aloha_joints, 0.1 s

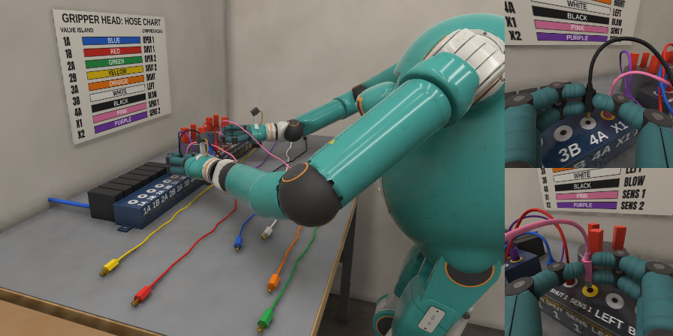R joints 50 50 -64 95 129 28 23, 624 -113 91, 88 47 -4, 47 -88 5, 7, tips 0 -13 129, 12 11 130, -12 11 130. L joints 44 49 -56 94 126 22 24, 624 127 91, 88 -48 -3, -48 -88 -2, 7, tips 0 13 129, 12 -12 131, -12 -12 131. Torso joints 486. Base. Camera 97 968 391, 34 -88 -32, -93 -36 -1
[0.771, 0.856, -0.978, 1.640, 2.195, 0.387, 0.424, 0.06, 0.000, 0.013, 0.129, 0.012, -0.012, 0.131, -0.012, -0.012, 0.131, 0.867, 0.872, -1.114, 1.656, 2.257, 0.488, 0.404, 0.06, 0.000, -0.013, 0.129, 0.012, 0.011, 0.130, -0.012, 0.011, 0.130, 0.486, 0.000, 0.000, 0.000]

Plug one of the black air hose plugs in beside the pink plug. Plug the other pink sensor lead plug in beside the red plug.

[0.759, 0.844, -0.968, 1.627, 2.168, 0.378, 0.437, 0.00, 0.000, -0.004, 0.118, 0.012, 0.003, 0.122, -0.012, 0.002, 0.123, 0.855, 0.863, -1.104, 1.638, 2.229, 0.475, 0.422, 0.00, 0.000, 0.002, 0.118, 0.012, -0.002, 0.122, -0.012, 0.000, 0.123, 0.486, 0.000, 0.000, 0.000]
